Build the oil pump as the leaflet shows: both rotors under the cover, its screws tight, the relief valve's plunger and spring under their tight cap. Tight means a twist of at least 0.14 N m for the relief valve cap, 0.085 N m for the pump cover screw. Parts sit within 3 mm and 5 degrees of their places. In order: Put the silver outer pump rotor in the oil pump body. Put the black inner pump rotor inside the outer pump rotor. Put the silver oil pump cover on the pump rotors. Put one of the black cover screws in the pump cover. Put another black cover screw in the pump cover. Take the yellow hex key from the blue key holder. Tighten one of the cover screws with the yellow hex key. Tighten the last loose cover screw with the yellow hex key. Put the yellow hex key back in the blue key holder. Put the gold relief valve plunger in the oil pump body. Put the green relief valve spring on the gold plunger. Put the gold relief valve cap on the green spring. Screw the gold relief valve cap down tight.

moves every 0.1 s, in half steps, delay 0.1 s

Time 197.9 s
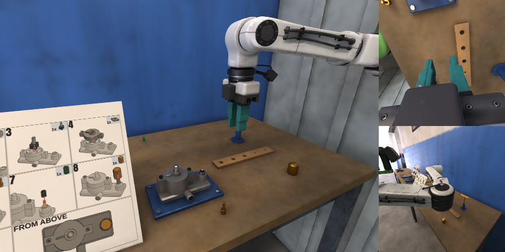C521 R530552367500600500459500591026e615505359

R471518416
R472524419
R472528419e461512508
R472536423
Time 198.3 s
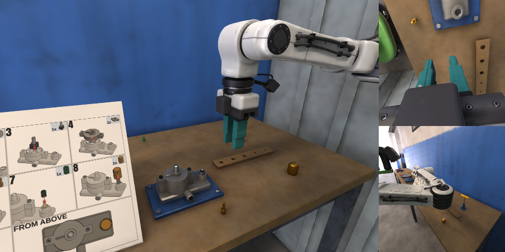C521 R524556350500600500459500591026e608508360

R475544431
R482560444
R486572458
R492570477
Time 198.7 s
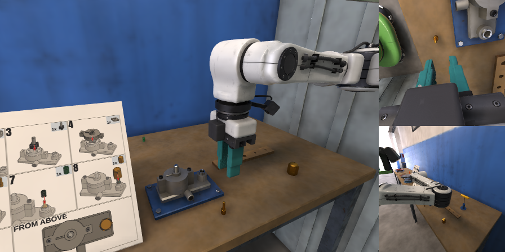C521 R519566335500600500459500591026e600514361

R497558490
R500542498
R500528500
R500514500
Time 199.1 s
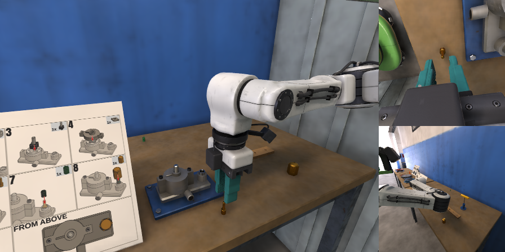C521 R518579332500600499459501591026e599522360

hold
hold
R500506500
R498512502
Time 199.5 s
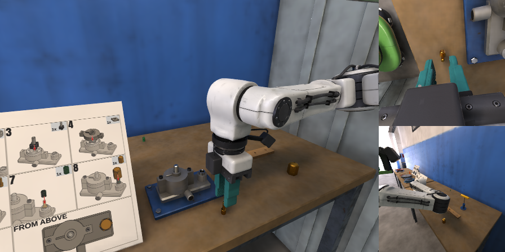C521 R517581332500600499459501591026e599524359

R498514502
R498512500
R500512498
R500512498
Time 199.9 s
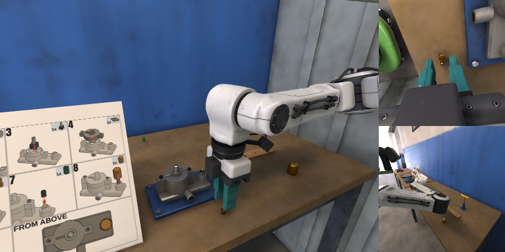C521 R517584332500600499459501591026e599525359

R500512500
R500512500
hold
hold
